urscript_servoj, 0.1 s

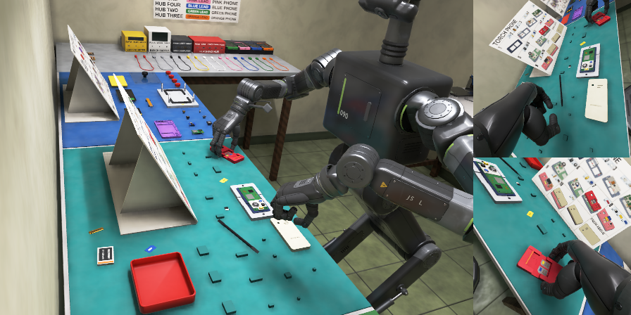R joints -26 57 16 136 53 -63 8, 316 -311 15, 0 0 -100, 92 39 0, 52, tips 16 16 124, 23 84 126, 6 82 125, -10 40 64, -21 39 58. L joints 53 72 -52 129 80 -60 3, 378 215 109, 0 0 -100, -65 76 0, 4, tips 17 -33 107, 18 -61 108, 6 -43 74, -10 -40 66, -21 -39 59. Torso joints 278. Base. Camera 815 792 634, -39 -79 -47, -92 38 12
servoj([-0.4461, 0.9918, 0.2790, 2.3687, 0.9306, -1.0983, 0.1404]) # right
rq_move(117) # right
set_thumb([0.016, 0.016, 0.124]) # right
set_index([0.023, 0.084, 0.126]) # right
set_middle([0.006, 0.082, 0.125]) # right
set_ring([-0.010, 0.040, 0.064]) # right
set_little([-0.021, 0.039, 0.058]) # right
servoj([0.9317, 1.2605, -0.9028, 2.2451, 1.3921, -1.0438, 0.0438]) # left
rq_move(245) # left
set_thumb([0.017, -0.033, 0.107]) # left
set_index([0.018, -0.061, 0.108]) # left
set_middle([0.006, -0.043, 0.074]) # left
set_ring([-0.010, -0.040, 0.066]) # left
set_little([-0.021, -0.039, 0.059]) # left
set_torso([0.278])
set_base([0.000, 0.000, 0.0000])

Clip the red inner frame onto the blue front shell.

servoj([-0.4495, 0.9903, 0.2804, 2.3693, 0.9295, -1.0970, 0.1388]) # right
rq_move(90) # right
set_thumb([0.015, 0.008, 0.125]) # right
set_index([0.023, 0.086, 0.126]) # right
set_middle([0.006, 0.086, 0.125]) # right
set_ring([-0.010, 0.040, 0.065]) # right
set_little([-0.021, 0.039, 0.059]) # right
set_thumb([0.017, -0.033, 0.106]) # left
set_index([0.017, -0.061, 0.108]) # left
